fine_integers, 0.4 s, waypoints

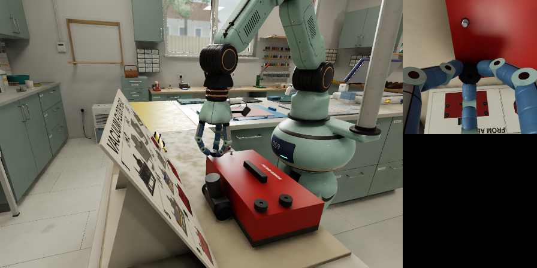R 474 177 104, 0 0 -100, 57 82 0, 19, tips 0 -17 146, 15 10 146, -16 8 146. Base. Camera 690 705 353, -30 -90 -33, -95 31 2
47415,17699,10436,9392,29962,17,1927,0,-1729,14623,1480,953,14609,-1591,843,14592,0,0,0

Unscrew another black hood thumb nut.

47369,17755,10500,-4415,31095,37,457,0,-519,14036,160,-134,13707,-19,198,13765,-4,9,-1
